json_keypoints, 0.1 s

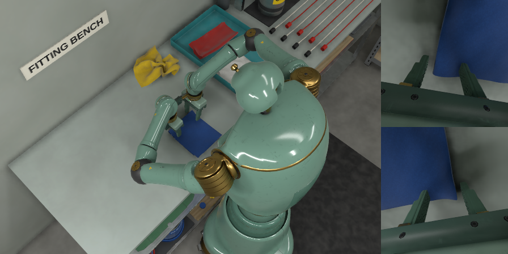R 478 -50 786, -6 14 -99, 100 0 -7, 56. L 481 67 785, -5 -10 -99, -100 0 5, 55. Base. Camera -160 648 2330, 34 -36 -87, -72 -69 1
{"right": {"points": [485.6, -66.7, 904.2, 440.0, -50.2, 788.1, 515.6, -50.4, 783.1]}, "left": {"points": [487.5, 79.2, 904.3, 443.4, 66.9, 787.2, 518.7, 66.5, 783.1]}, "base": [0.0, 0.0, 0.000]}

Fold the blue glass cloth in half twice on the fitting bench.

{"right": {"points": [484.4, -67.8, 898.3, 439.7, -50.6, 782.0, 515.3, -51.0, 777.5]}, "left": {"points": [486.6, 79.4, 898.1, 437.6, 67.2, 781.2, 522.8, 66.8, 776.7]}, "base": [-0.2, 0.0, 0.000]}
